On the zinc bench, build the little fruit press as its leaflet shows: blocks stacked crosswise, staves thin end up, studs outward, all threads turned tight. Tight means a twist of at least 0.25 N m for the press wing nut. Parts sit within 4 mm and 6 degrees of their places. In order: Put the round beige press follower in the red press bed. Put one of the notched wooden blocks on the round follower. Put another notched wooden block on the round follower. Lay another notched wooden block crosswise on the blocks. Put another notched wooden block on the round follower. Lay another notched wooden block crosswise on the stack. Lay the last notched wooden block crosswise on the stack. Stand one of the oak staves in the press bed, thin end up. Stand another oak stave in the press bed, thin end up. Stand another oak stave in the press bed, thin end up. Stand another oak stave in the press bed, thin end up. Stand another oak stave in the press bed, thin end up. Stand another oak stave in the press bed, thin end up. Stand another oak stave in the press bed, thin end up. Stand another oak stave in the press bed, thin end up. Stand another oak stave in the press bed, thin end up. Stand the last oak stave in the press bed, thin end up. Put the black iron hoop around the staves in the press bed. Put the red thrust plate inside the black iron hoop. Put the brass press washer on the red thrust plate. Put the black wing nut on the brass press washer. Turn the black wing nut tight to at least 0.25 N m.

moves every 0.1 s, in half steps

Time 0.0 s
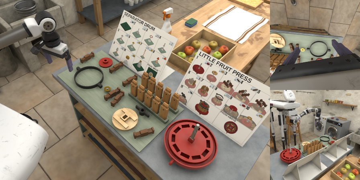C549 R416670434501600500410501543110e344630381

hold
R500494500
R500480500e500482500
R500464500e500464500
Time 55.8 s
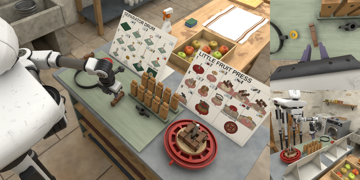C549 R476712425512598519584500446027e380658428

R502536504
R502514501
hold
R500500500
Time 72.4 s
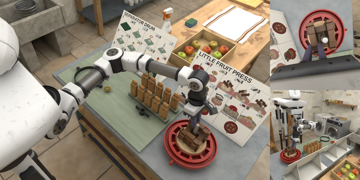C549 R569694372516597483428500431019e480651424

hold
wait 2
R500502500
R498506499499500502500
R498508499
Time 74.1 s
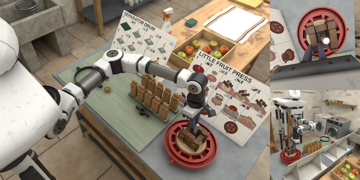C549 R569698373516597483428499430019e480653424

hold
hold
hold
hold
hold
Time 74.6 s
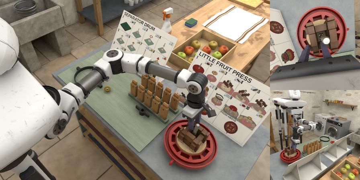C549 R569698373516597483428499430037e480653424

R500488500
R500468500
R492452507502510501500
R477450521503528502500
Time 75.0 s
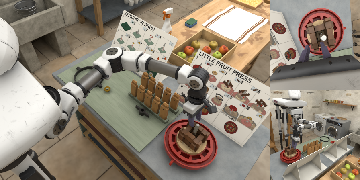C549 R567691373514598483424500434037e480650424

R460460535506552505500e482492511
R447478545510576507500
R442492552512590507500
R440498555515594503500
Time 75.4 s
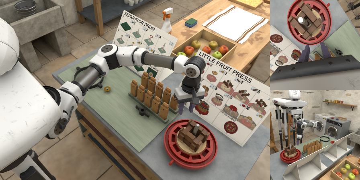C549 R557687383502599486401500485037e475649427

R440500555514594501500e456478523
R442502556514594498500e448468524
R443506558514592498500e448484524
R446510554514590495500
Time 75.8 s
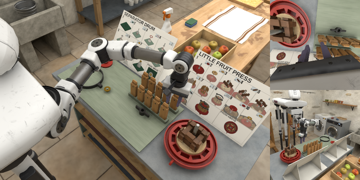C549 R544687395499600497413500550037e465645432

R458522544509570494500
R474540526504538498500
R487550511
R496548505500502500500
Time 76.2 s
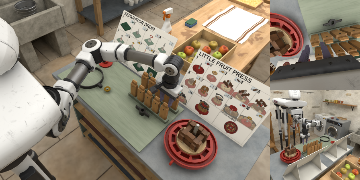C549 R539696400500600500429500570037e457649436

R500542500
R500534500
R500524500
hold
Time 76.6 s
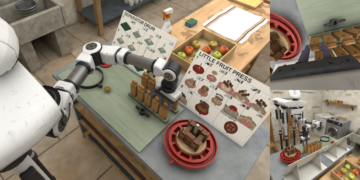C549 R539702401501600500429501570037e456653436

hold
R500500500
hold
hold
R500500500500500500463
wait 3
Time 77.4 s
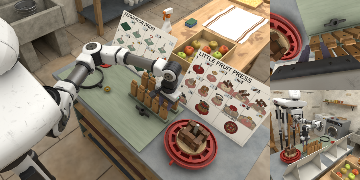C549 R539702401501600500429501570030e456653436

hold
hold
R500488500
R500468500
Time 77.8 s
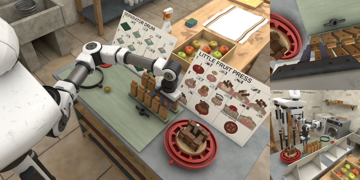C549 R539700401501600500429501570029e456653436

R501446498
R501426498500498500500
R505406494502486501500e507422488
R512386487502468501500e514402478
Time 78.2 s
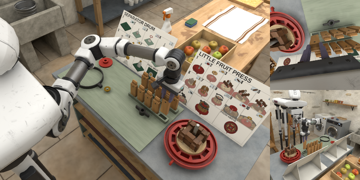C549 R540683400500600500424500565029e457643435

R523376472500454500500
R537380456500446500500
R552394439500444500500
R564410423500442500500
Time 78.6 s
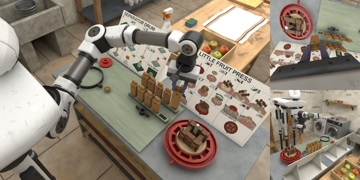C549 R549659389500600500405500531029e466625426

R572430411500442500500e586458426
R580450405501442498500e590470417
R586468399501444498500
R587480395500444497500
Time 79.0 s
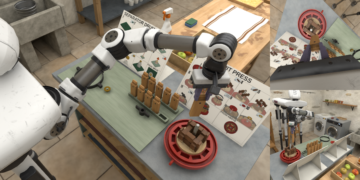C549 R566649368499600500401499489029e485618408

R580508400500442497500
R572548414501442498500
R557588435501444498500
R538618458500444497500
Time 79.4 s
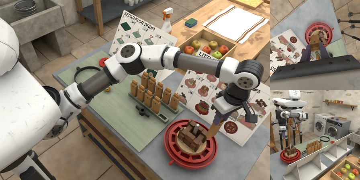C549 R579661351500600500414500449029e499620391

R518628479498450499500
R508622493498464499500
R502598497500480500500
R500568500
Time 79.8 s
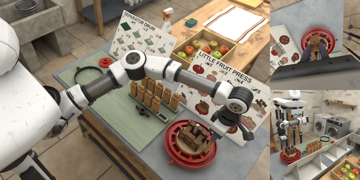C549 R581683349500600500428500431029e502630394

R498538499
R499516502
hold
hold
R500500500
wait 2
R500502500
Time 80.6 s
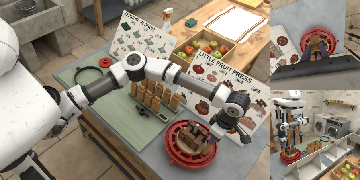C549 R581687349500600500428500431029e503632395

R501506498498498499500
R500510497
R498510499
R500510500
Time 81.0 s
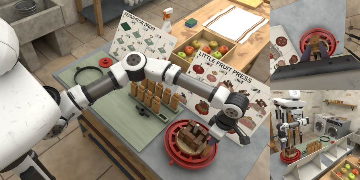C549 R581689349500600499428500430029e502633395

R502510501
R500510500
R500510500
R500510500
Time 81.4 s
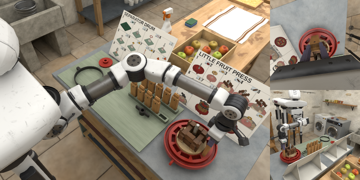C549 R581691349500600499428500430029e503634395

R500510500
R500510500
R500510500
R500510500
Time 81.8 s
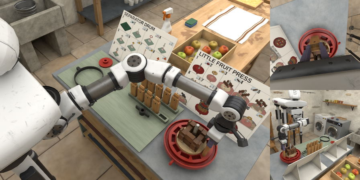C549 R581693349500600499428500430029e503635396

R500510500
R500510500
R500512500
hold
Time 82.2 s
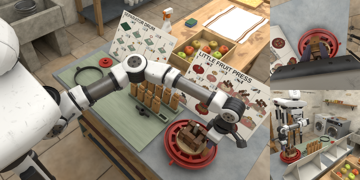C549 R581695349500600499428500430029e503636396

R500504500
hold
hold
R500502500500500500510
R500502500500500500508
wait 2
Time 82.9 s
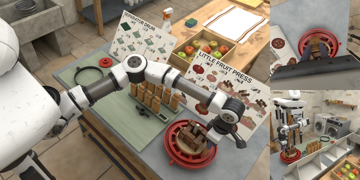C549 R581696349500600499428500430029e503636396

hold
hold
R500488500
R500468500
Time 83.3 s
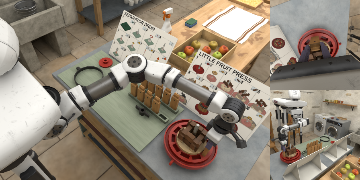C549 R581694349500600499428500430037e503636396

R498446503500502500500
R491428509500506500500
R475422531500522500500
R447430563500546500500
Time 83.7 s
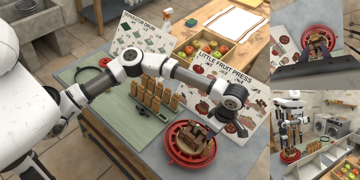C549 R577680353501600499421500439037e500630398

R426448587500564500500
R417466600502572501500
R413482602502574501500
R413492602500574503500
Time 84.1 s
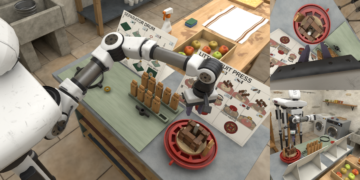C549 R560673374501600500401501487037e483627416

R412500604500574503500
R412508604499576502500
R413520602499576502500
R414530601500574503500
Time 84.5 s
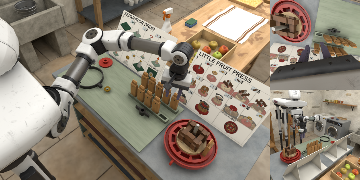C549 R541675396501600499409501541037e462632431

R425550589500568503500
R438572571500556503500
R460582545500538500500
R482572521500518500500
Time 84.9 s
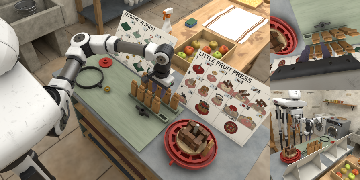C549 R530690409501600499428501570037e445643438

R496558505
R500548500
R500542500
R500534500500500500500
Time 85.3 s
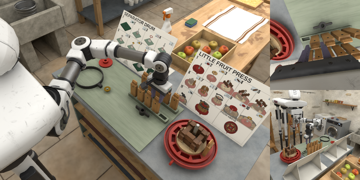C549 R530700410500600500429500570037e444648439

R501524498
hold
R500502500
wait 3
R500500500500500500463
hold
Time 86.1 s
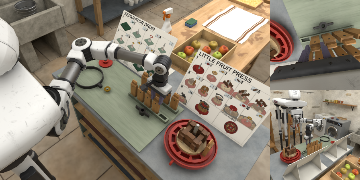C549 R530702410500600500429500570037e444650439

hold
hold
hold
hold
R500490500
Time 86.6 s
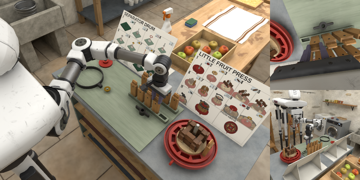C549 R530702410500600499429500570029e444650439

R500472500
R501452498
R502438494500502500500
R504434471500506500500
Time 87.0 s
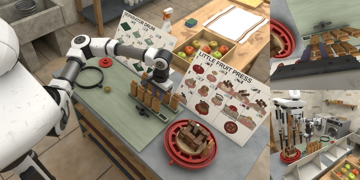C549 R530693409500600499429501571029e445645439

R508436431500512500500
R510448398500518500500
R504466382500520500500
R504482376500522500500
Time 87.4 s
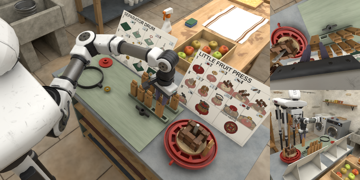C549 R532682390500600500438500578029e454638435

R509492375500522500500
R528498380500520500500
R551502389498520499500
R570506407498518499500
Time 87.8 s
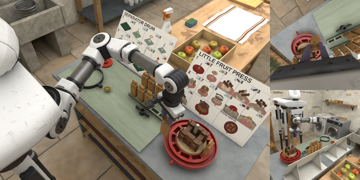C549 R537681365500600500451500587029e472636427

R575512431500514500500
R561520458
R531528481498502499500
R510526497
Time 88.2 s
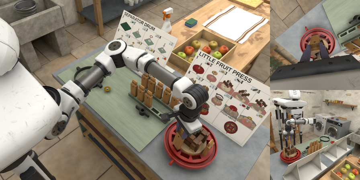C549 R549685354500600500456500590029e485637418

hold
hold
hold
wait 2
R500502500
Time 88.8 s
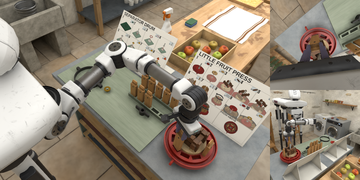C549 R549687354500600499456501590029e485638418

R500506500
R499510502
R499510502
R500510500
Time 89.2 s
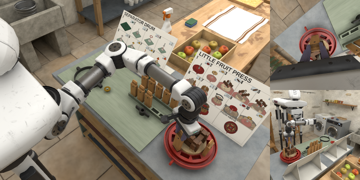C549 R549689355500600499456501590029e485639418

R500510500
R500510500
R500510500
R500510500
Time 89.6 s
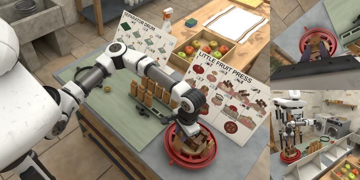C549 R549691355500600499456501590029e485640419

R500512500
R500512500
R500510500
R500508500
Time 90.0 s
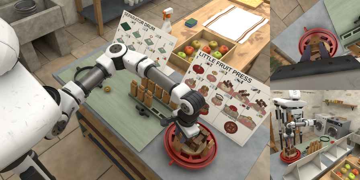C549 R549693354500600499456501590029e485641419

R500510500
R500510500
R500510500
R500508500
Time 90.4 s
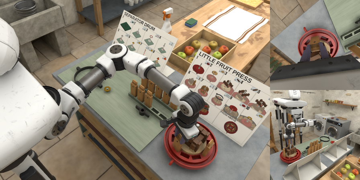C549 R549695354500600499456501590029e485642419

hold
hold
R500502500500500500510
R500502500500500500508
hold
